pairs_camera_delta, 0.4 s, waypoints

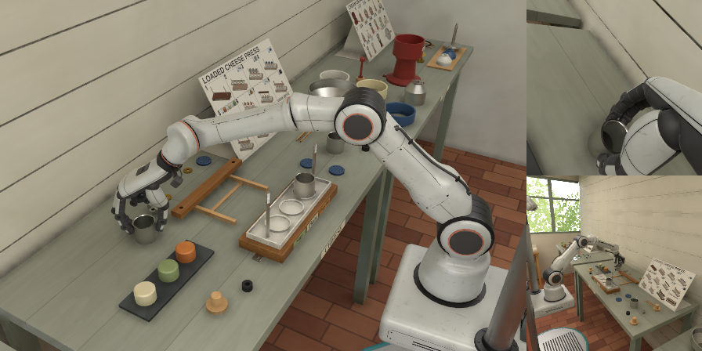R -313 130 1389, 0 83 56, -100 -1 2, 51, tips 21 29 176, 34 102 178, 9 101 178, -14 58 84, -30 58 76. Camera 1772, 0 -83 -56

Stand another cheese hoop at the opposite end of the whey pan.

position x=+38 y=-41 z=-26 rotation rx=+0.0 ry=+1.6 rz=+1.1 grip=-15 thumb thumb_x=+2 thumb_y=+24 thumb_z=-5 index index_x=-2 index_y=-12 index_z=-2 middle middle_x=+0 middle_y=-11 middle_z=-3 ring ring_x=-1 ring_y=+1 ring_z=-4 little little_x=+0 little_y=+1 little_z=-2
